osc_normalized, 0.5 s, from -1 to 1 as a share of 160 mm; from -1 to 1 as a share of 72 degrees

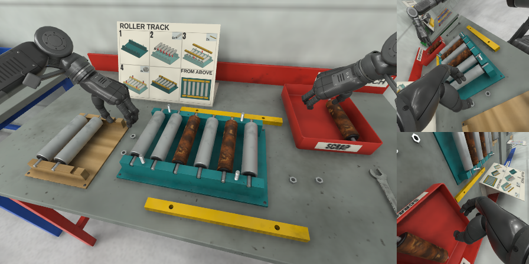R 688 -251 110, 51 -20 -84, -3 97 -25, 49, tips 15 15 124, 24 79 125, 6 79 125, -10 40 66, -21 39 60. L 507 332 111, 0 0 -100, 2 100 0, 49, tips 15 -15 124, 23 -79 126, 6 -79 125, -10 -40 66, -22 -39 60. Base. Camera 162 18 459, 69 16 -71, 20 -98 -3

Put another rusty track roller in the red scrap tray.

[-0.246, 0.536, 0.023, 0.050, 0.002, -0.008, -0.02, 0.000, 0.000, 0.000, 0.000, 0.000, 0.000, 0.000, 0.000, 0.000, 0.000, 0.000, 0.000, 0.000, 0.000, 0.000, -0.079, 0.487, -0.009, 0.000, 0.000, 0.000, -0.02, 0.000, 0.000, 0.000, 0.000, 0.000, 0.000, 0.000, 0.000, 0.000, 0.000, 0.000, 0.000, 0.000, 0.000, 0.000, 0.000, 0.000, 0.000]
